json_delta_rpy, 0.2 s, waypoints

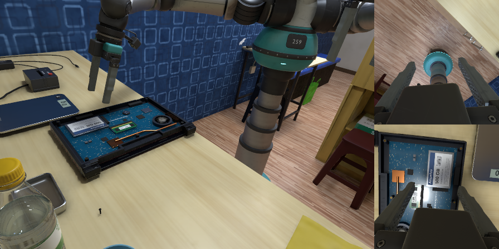R 349 -594 120, 19 -21 -96, -71 -71 1, 80. L 434 -21 303, 0 0 -100, 0 -100 0, 80. Camera 923 -352 398, -85 1 -52, -5 99 10

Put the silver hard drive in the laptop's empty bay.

{"right": {"position": {"x": -15.5, "y": 19.7, "z": 12.6}, "rotation": {"roll": 0.6, "pitch": 0.2, "yaw": 0.0}}, "left": {"position": {"x": 0.1, "y": -0.2, "z": -0.1}}}
